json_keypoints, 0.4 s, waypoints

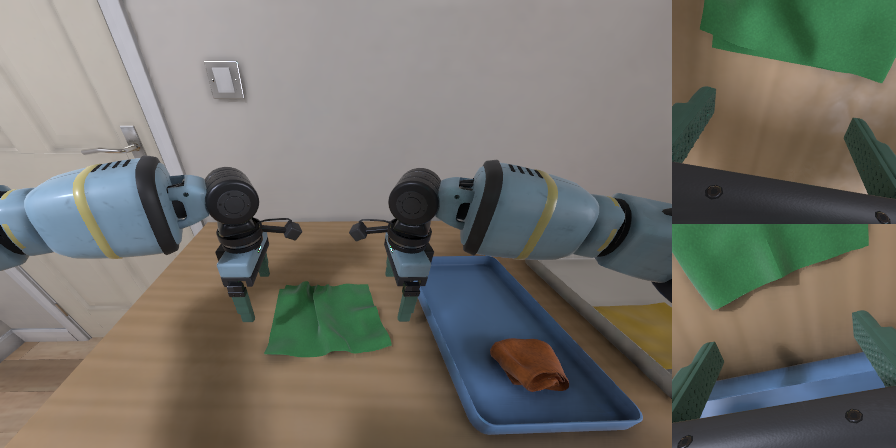R 555 -122 834, 0 0 -100, 100 1 0, 100. L 552 157 837, 0 0 -100, -100 -1 0, 100. Base. Head 0 32. Camera 246 0 1186, 85 0 -53, 0 -100 0
{"right": {"points": [555.6, -121.3, 953.9, 495.1, -122.5, 834.1, 615.5, -121.0, 833.8]}, "left": {"points": [551.6, 156.5, 957.0, 491.9, 156.2, 836.9, 612.1, 157.5, 837.2]}, "base": [0.0, 0.0, 0.000], "head": [0.000, 0.559]}

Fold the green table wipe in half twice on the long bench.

{"right": {"points": [572.7, -104.7, 948.7, 531.2, -107.9, 828.7, 614.1, -102.5, 828.7]}, "left": {"points": [570.9, 142.8, 951.4, 528.9, 145.6, 831.6, 611.9, 140.7, 831.2]}, "base": [-0.1, 0.1, 0.000]}
